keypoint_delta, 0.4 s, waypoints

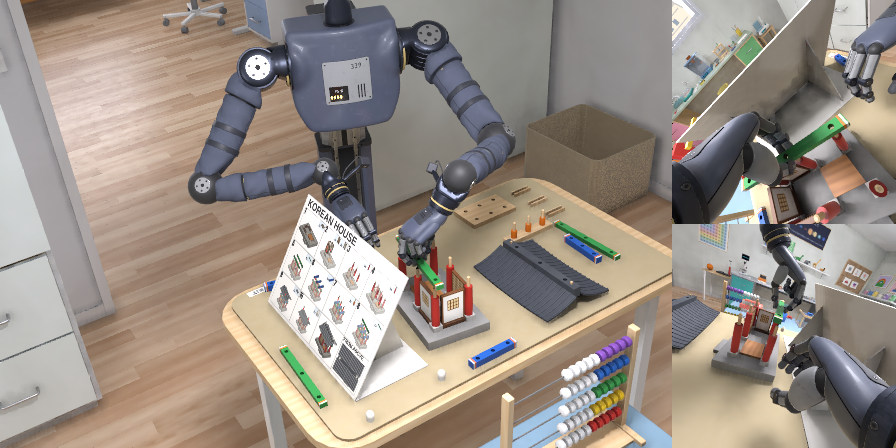R -10 1143 1661, 40 88 -25, 18 -34 -92, 31, tips 15 24 124, 21 70 125, 4 70 125, -12 71 122, -27 73 109. L 89 1081 1492, 1 100 2, 94 -2 35, 13, tips 15 -31 124, 23 -59 125, 6 -59 125, -10 -43 56, -22 -42 51. Base. Camera 1263, -5 55 84, 100 9 0

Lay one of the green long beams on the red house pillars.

R501500500498501505500498497t500500500i500499500m500500500r500500500l500500500 L499506500487501495512501504t501488497i499506498m499507497r500501500l500500500 B500500500
